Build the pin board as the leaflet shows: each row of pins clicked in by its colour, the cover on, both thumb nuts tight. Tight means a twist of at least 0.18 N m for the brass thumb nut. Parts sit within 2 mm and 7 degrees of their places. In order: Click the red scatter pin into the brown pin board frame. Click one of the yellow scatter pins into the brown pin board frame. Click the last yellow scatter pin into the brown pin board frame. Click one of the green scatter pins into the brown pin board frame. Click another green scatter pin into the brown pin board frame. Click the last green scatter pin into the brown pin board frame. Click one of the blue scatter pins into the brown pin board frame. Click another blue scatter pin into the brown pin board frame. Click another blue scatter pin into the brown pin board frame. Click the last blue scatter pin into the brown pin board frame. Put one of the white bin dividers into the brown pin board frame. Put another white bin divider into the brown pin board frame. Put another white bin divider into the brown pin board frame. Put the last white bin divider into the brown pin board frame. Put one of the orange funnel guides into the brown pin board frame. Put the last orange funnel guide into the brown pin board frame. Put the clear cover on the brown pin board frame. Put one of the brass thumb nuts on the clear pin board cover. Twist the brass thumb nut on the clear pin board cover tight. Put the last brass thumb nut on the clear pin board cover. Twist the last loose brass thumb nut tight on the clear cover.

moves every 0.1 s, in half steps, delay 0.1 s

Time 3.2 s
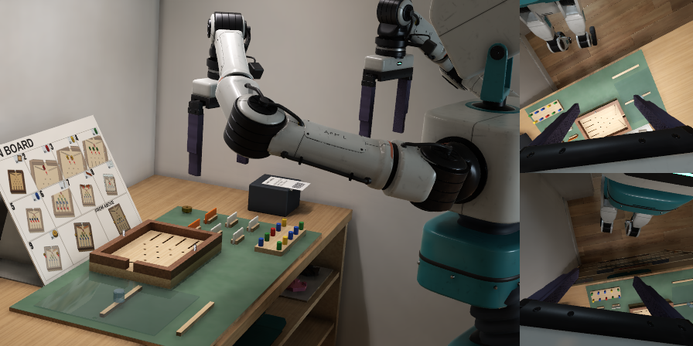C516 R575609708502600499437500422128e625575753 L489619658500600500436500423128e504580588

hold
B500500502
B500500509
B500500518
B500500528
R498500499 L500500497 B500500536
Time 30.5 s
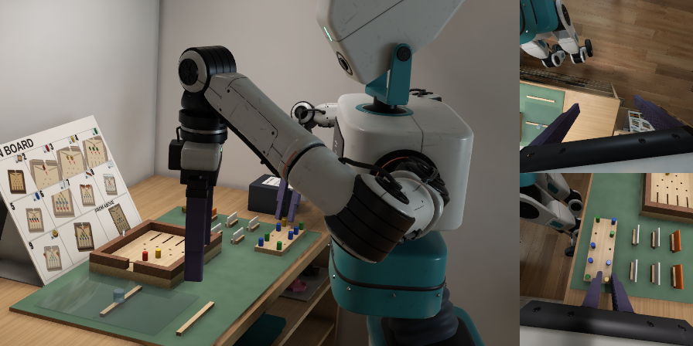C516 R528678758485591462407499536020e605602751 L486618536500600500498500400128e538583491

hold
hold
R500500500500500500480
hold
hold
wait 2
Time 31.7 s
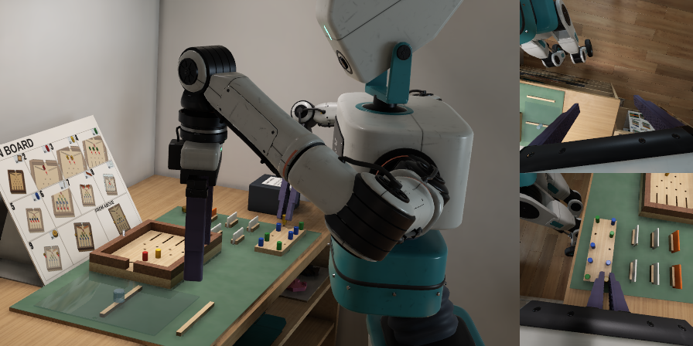C516 R528675758485592463407499536010e605603751 L485618536500600500498500400128e538583491

R458436460
R434462445
R418488433e447500526
R413498425e436500528
R413500422e428500524
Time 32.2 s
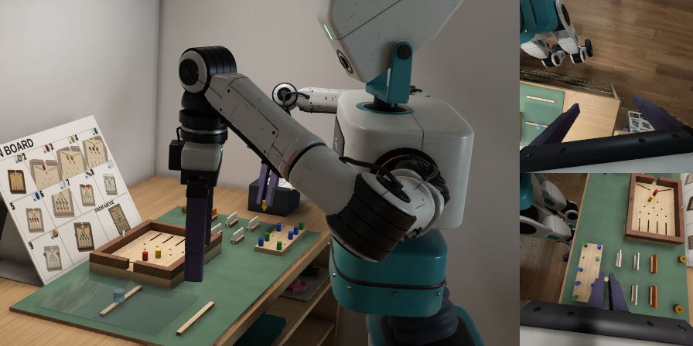C516 R512665744486592463407500536010e597601755 L486619536500600500498500400128e538583491

R413500422
R413498425
R417498427
R418496429
R417500427
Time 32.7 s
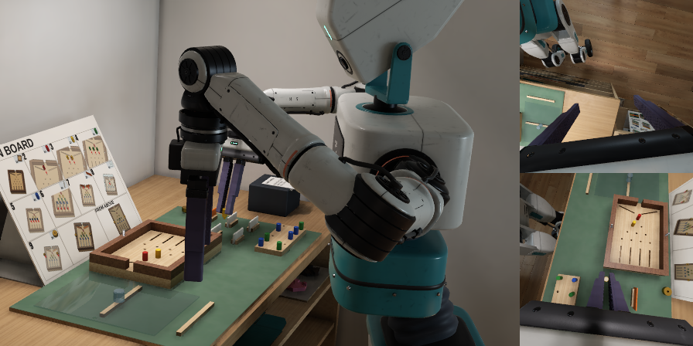C516 R489664723486592463406500535010e575599760 L486618536500600500498500400128e538583491

R414504428
R415504426
R416500425
R415498426e399492469
R413502432e404488465
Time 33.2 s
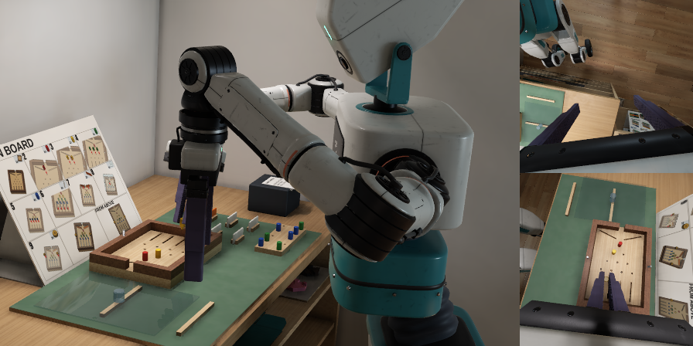C516 R466665703486592462406500535010e547598758 L486618536499600500498500400128e538583491

R423514439e415498463
R437528447
R465538470
R487542493
R499530504
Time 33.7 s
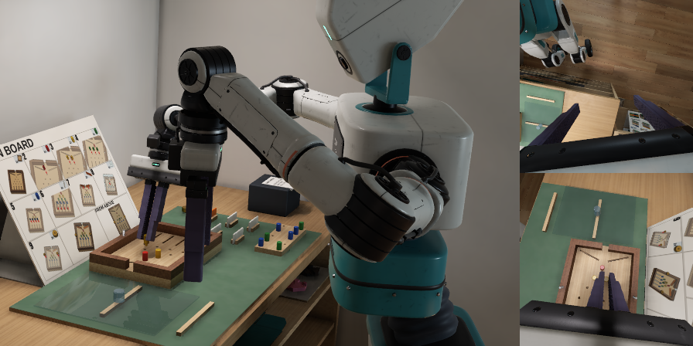C516 R450671689486592463406500535010e526598749 L485619536500600500498500400128e538583491

R500514503
R500504500
hold
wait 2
R499502502
R497506500
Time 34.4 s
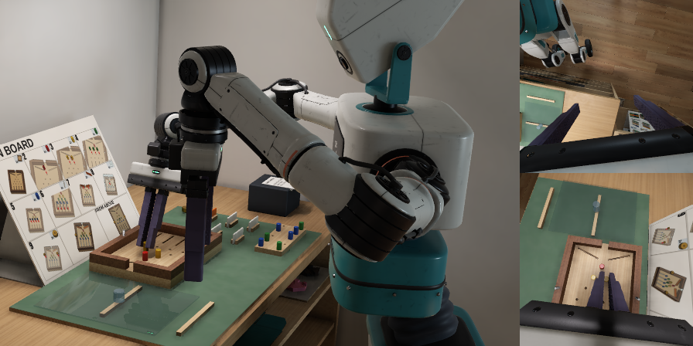C516 R450674690485591462407499536010e526600749 L486618536500600500498500400128e538583491

R497510500
R500512500
R501516498
R501522498
R501520498
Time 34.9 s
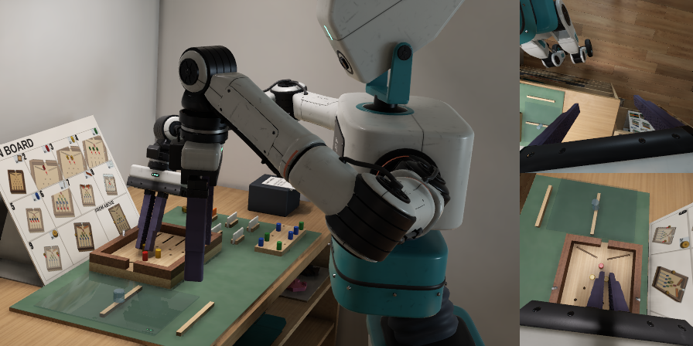C516 R450676690485591462407499536010e525601748 L486618536499600500498500400128e538583491

hold
R501504498
R501498498
hold
R500496497
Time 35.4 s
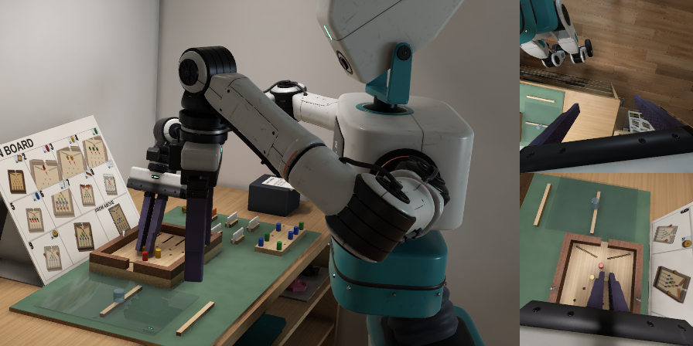C516 R450677690485592463407499536010e525601748 L485619536500600500498500400128e538583491

hold
hold
R501496498500500500514
R501496498500500500510
hold
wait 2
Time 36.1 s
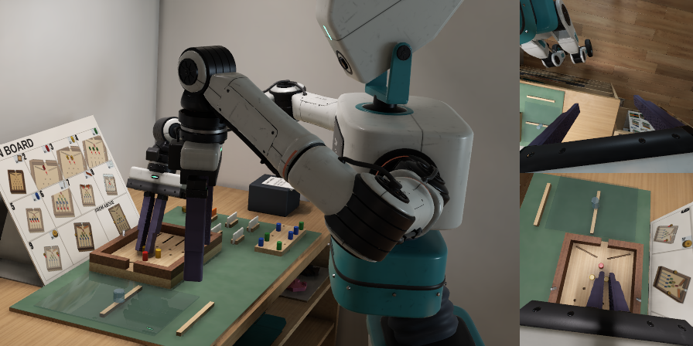C516 R450677690485592463407499536021e525601748 L485618536500600500498500400128e538583491

hold
R499488502
R500464500
R520452507
R554458521
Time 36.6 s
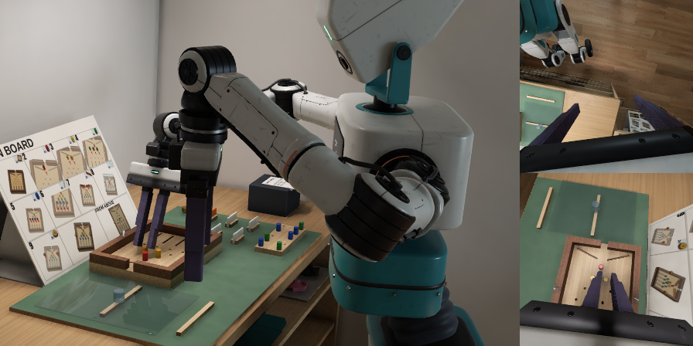C516 R450673690485592463407499536020e525600748 L485618536500600500498500400128e538583491

R581472531
R593486535
R596498535
R597502533
R599504534
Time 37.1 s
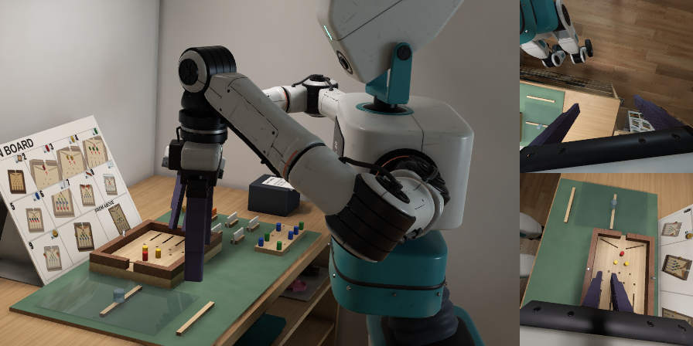C516 R470666697484592463407498536020e546598758 L486618536500600500498500400128e538583491

R600502535
R600502535
R599504534e612508495 Le500500500
R597504533
R597500533
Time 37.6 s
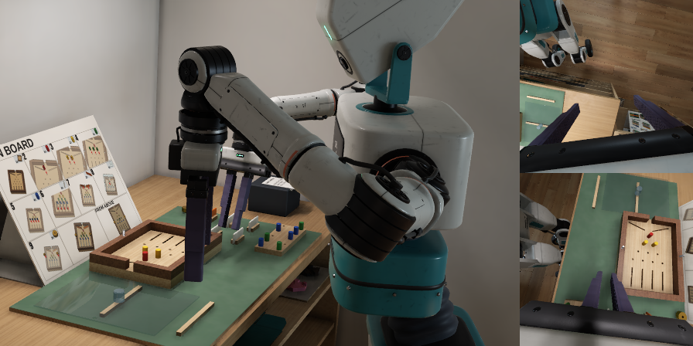C516 R497666707484592463407498536020e577599760 L486618536500600500498500400128e538583491

R597502533
R594506534e609508455
R575516530
R544528517
R519530508
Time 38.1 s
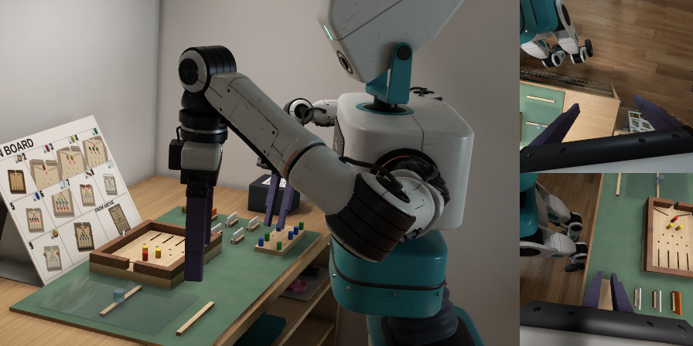C516 R521668716484591463407498536020e606601750 L486618536500600500498500400128e538583491

R506518505
R502508501
hold
hold
hold
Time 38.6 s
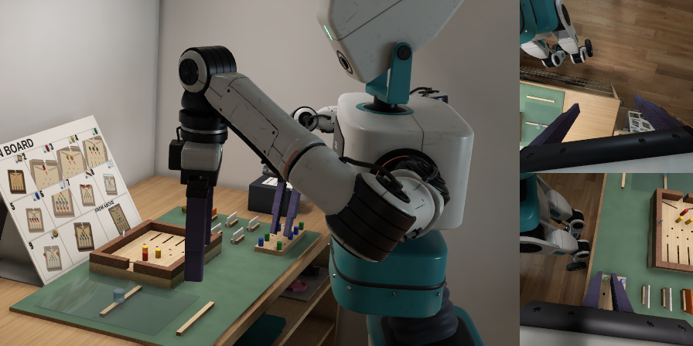C516 R524672717485592463407499536020e608600749 L486618536500600500498500400128e538583491

R500512503
R500524503
R499528502
R500524500
R500518500
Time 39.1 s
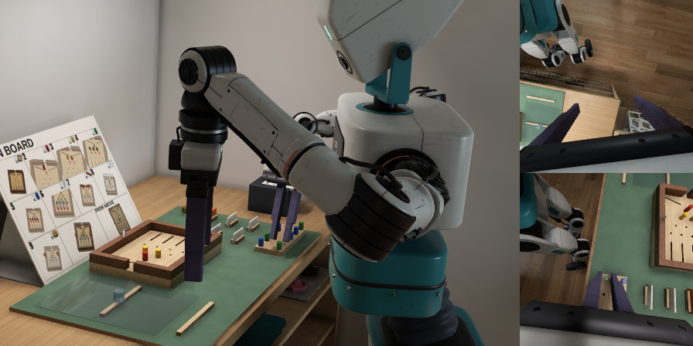C516 R524676717485592463407499536020e607600750 L486618536500600500498500400128e538583491

R500510500
hold
hold
R500500500500500500480
hold
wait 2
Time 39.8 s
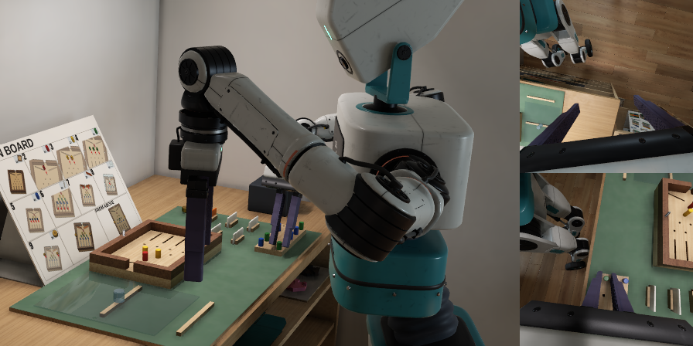C516 R524679717485592463407499536020e606600750 L486618536500600500498500400128e538583491

hold
hold
R500496500
R500472500e508506496
R494448498e505512496
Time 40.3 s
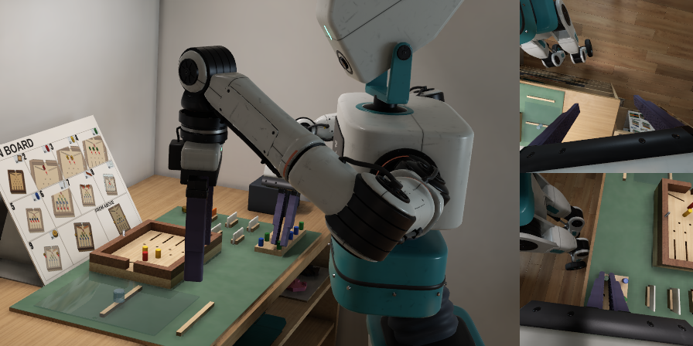C516 R524678717485592463407499536010e606600750 L486618536500600500498500400128e538583491

R474436491
R447438484
R418460477
R398484473
R391498470
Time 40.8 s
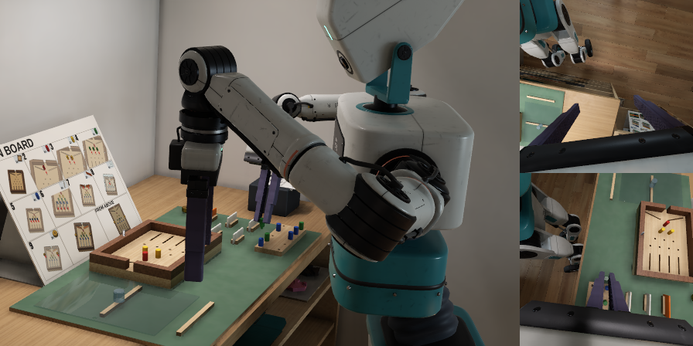C516 R510664713486592463406500535010e596600755 L486618536499600500498500400128e538583491

R391502470
R391500473
R392500476
R392500479
R392500479e396492484 Le500500500
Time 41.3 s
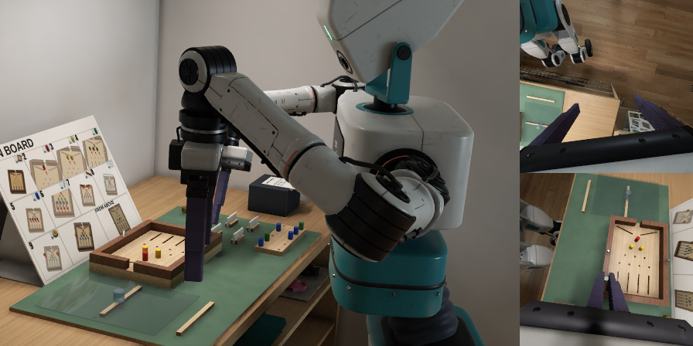C516 R481664705486592463406500535010e561598760 L486618536499600500498500400128e538583491

R390502477e397490475
R391504480
R402518478
R418532480
R453542490
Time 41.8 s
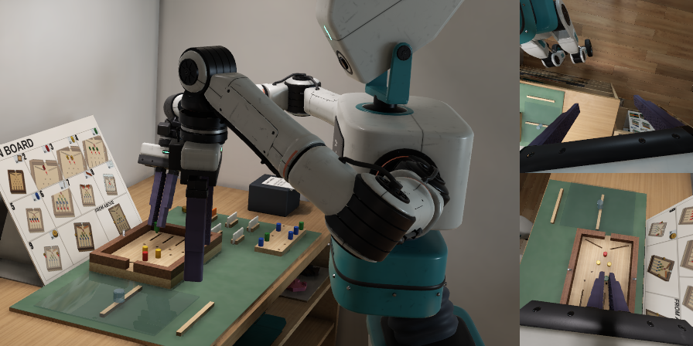C516 R453666699486592462406501535010e533597753 L485618536499600500498500400128e538583491

R483544500
R499530504
R500514503
hold
hold
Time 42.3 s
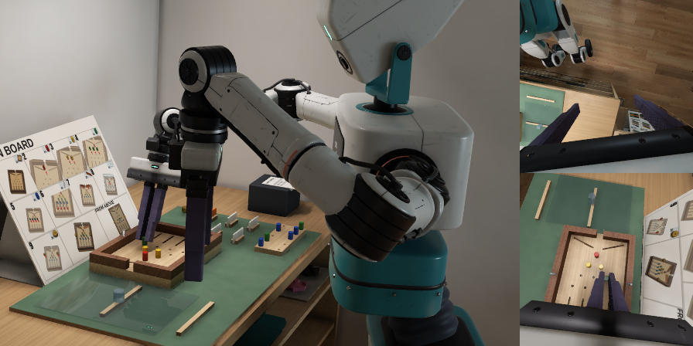C516 R449674698485592463407499536010e528600750 L486618536500600500498500400128e538583491

hold
R502504501
R500508503
R500512503
R500512500
R500516500
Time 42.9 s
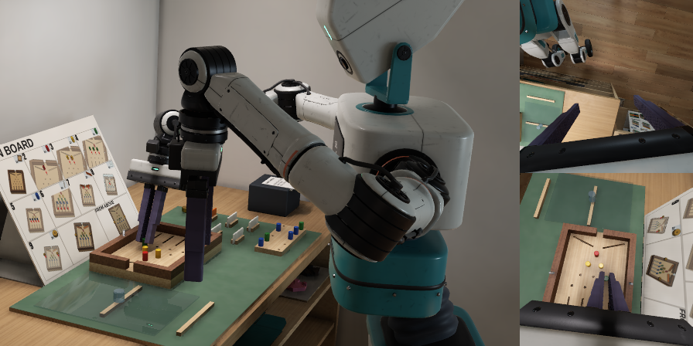C516 R449675698485592463407499536010e528601750 L486618536500600500498500400128e538583491

R500522500500500500500
R500520500
hold
R500508500
R500502500
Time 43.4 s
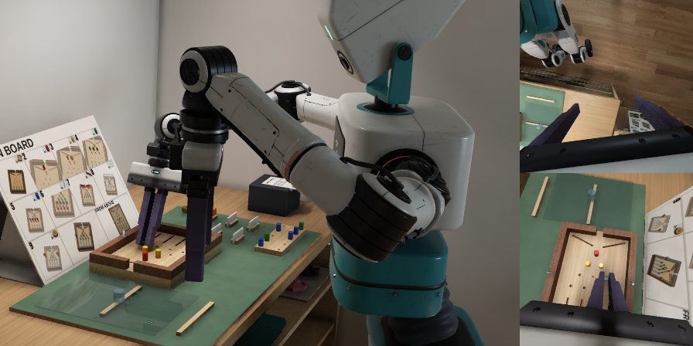C516 R449677698485591462407499536010e528601750 L486618536499600500498500400128e538583491

R500500500
hold
hold
R500498500
hold
R500496500
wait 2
R500496500500500500514
R500496500500500500510
hold
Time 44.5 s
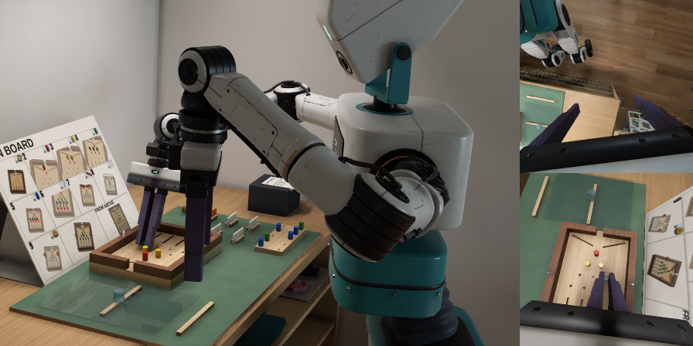C516 R449677698485592463407499536010e528601750 L485618536500600500498500400128e538583491

R502500501
hold
hold
R503486500
R504460501
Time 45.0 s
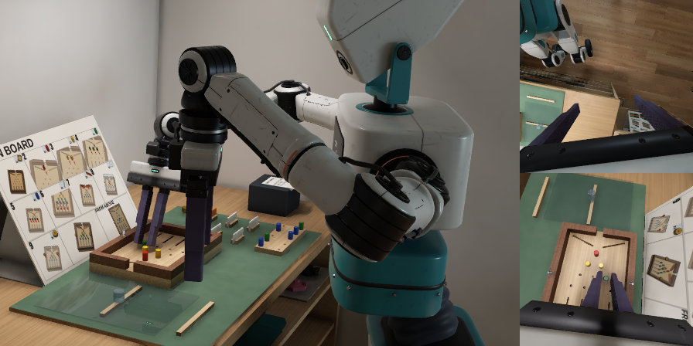C516 R449676698485592463407499536020e528601750 L486618536500600500498500400128e538583491

R525448510
R563462529
R591480541
R600492545
R603498545
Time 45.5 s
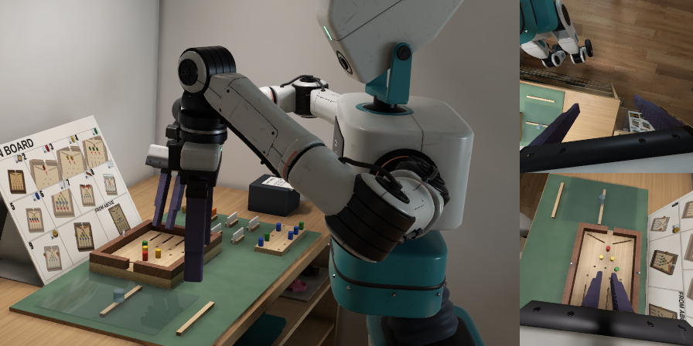C516 R461667704485592463407499536020e541599756 L486618536500600500498500400128e538583491

R606502545
R606502545
R603502545
R601502548e612506492 Le500500500
R598502549e608510484
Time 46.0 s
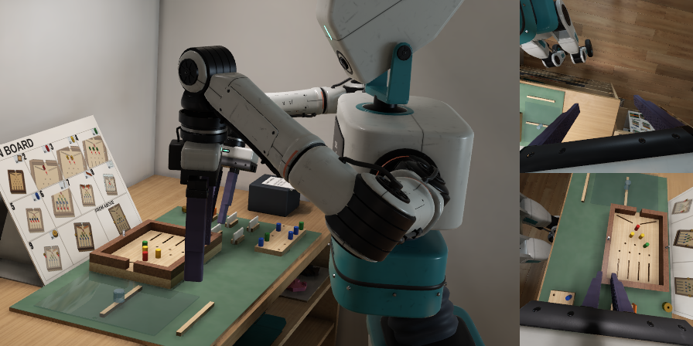C516 R489666716484592463407498536020e572599761 L486618536500600500498500400128e538583491

R596502548e604506476
R596504548e599504468
R581514539e578502470
R550530524e544502480
R522532511
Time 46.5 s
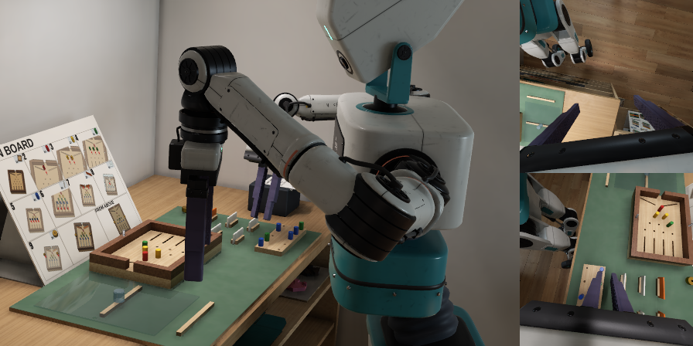C516 R514668729484591463407499536020e599600754 L486618536500600500498500400128e538583491

R506520505
hold
R499502502
hold
hold
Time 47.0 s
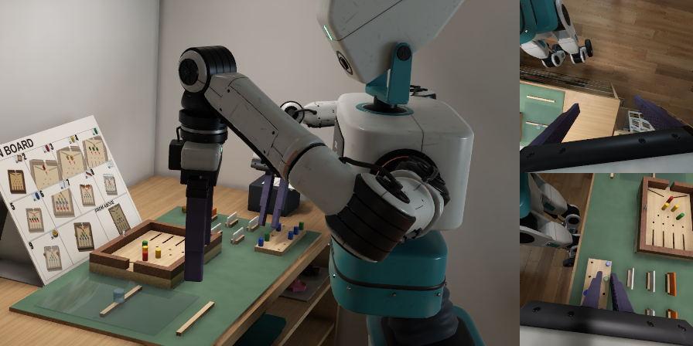C516 R517672730485592463407499536020e601600753 L486618536500600500498500400128e538583491

hold
R500512500
R501524498
R501528498
R500526500
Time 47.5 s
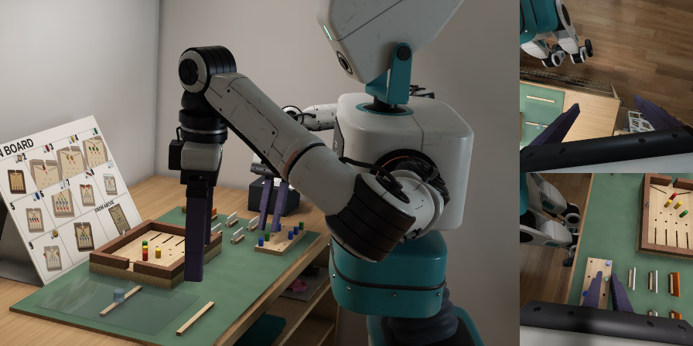C516 R517676730485592463407499536020e601600753 L486618536500600500498500400128e538583491

R500518500
R500510500
hold
hold
R500500500500500500480
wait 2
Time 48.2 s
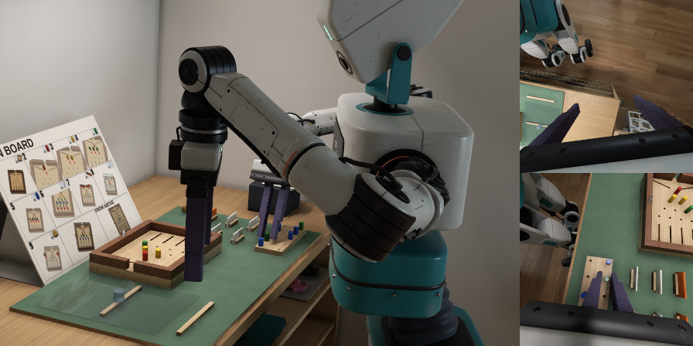C516 R517679730485592463407499536020e600600753 L486618536500600500498500400128e538583491

hold
hold
hold
R500496500
R502476501
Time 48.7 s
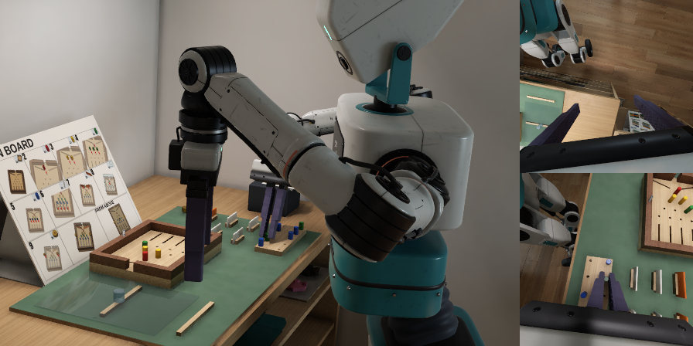C516 R517679730485592463407499536010e600600753 L486618536500600500498500400128e538583491

R498452499
R482434487e495504504
R462434475e465508514
R437456461e438500527
R420482454e412496530
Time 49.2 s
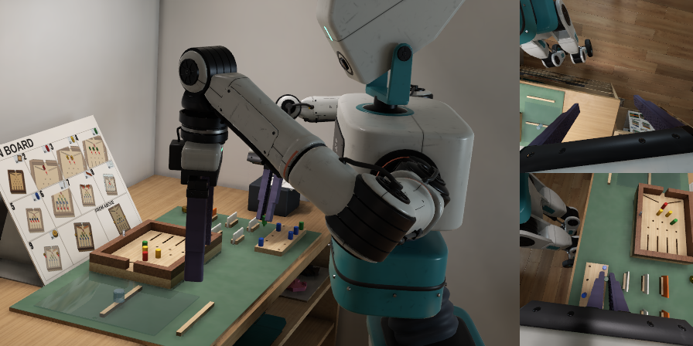C516 R513666728485592463407499536010e598600754 L486618536499600500498500400128e538583491

R412496451
R408496450
R409502449
R410504447
R410502447
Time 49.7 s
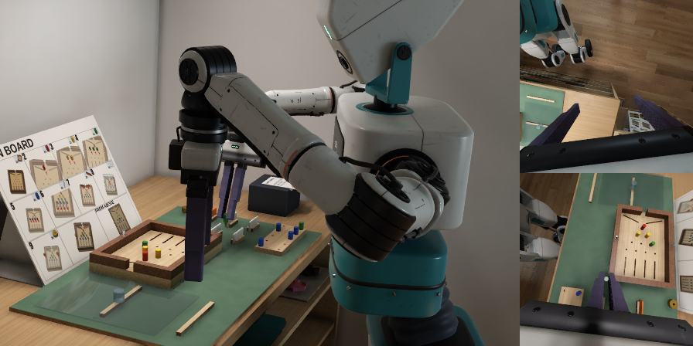C516 R490664714486592463407500535010e571599761 L486618536499600500498500400128e538583491

R410502450
R409502452
R410504450e404494475
R420516454e416498473
R435532463e434504475
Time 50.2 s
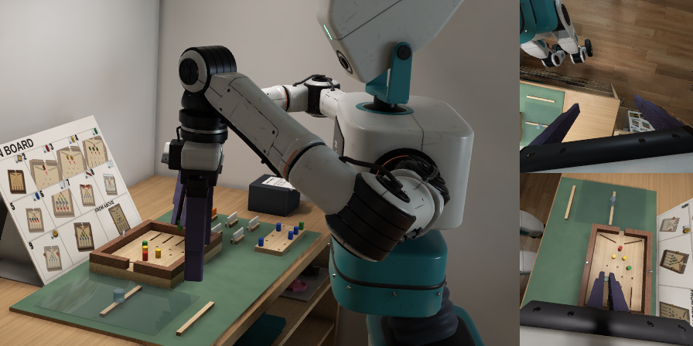C516 R465665700486592462406500535010e542598756 L485618536499600500498500400128e538583491

R462540480e465510484
R487538498e489508495
R499526504
R500514503
hold
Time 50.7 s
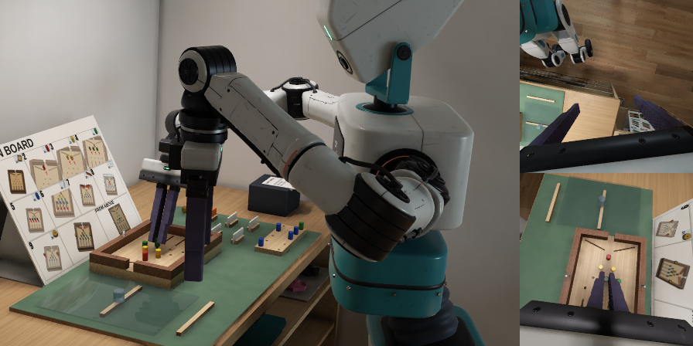C516 R456673695485592462407500536010e532600752 L486618536499600500498500400128e538583491

hold
hold
R502502501
R502504501
R500510500
R500512500
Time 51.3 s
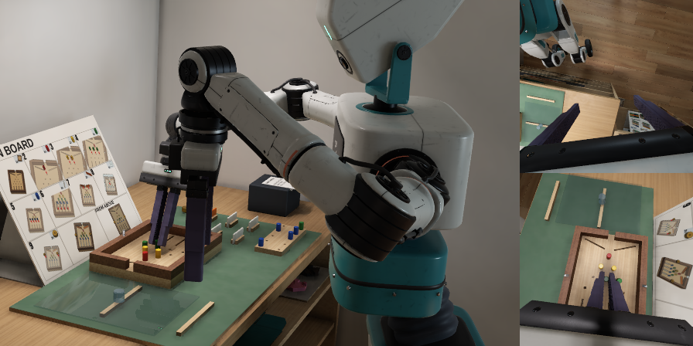C516 R456675695485592463407499536010e532600752 L486618536500600500498500400128e538583491

R500516500
R501520498
R501518498
hold
R501504498
R501498498
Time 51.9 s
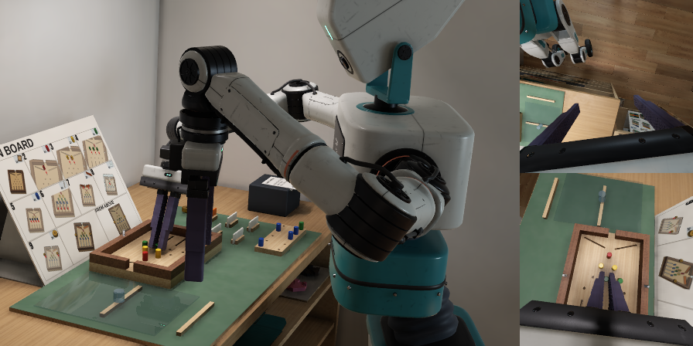C516 R456677695485591463407499536010e532601752 L486618536499600500498500400128e538583491

hold
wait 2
R501496498
R500494500
hold
hold
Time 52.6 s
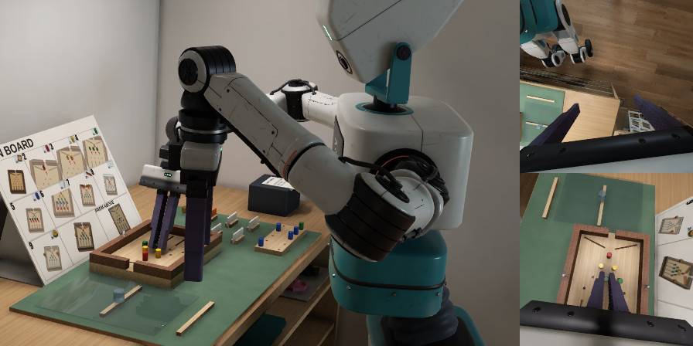C516 R456677695485592463407499536010e532601752 L485618536500600500498500400128e538583491

R500494500499500502514
R500494500499500502510
hold
hold
hold
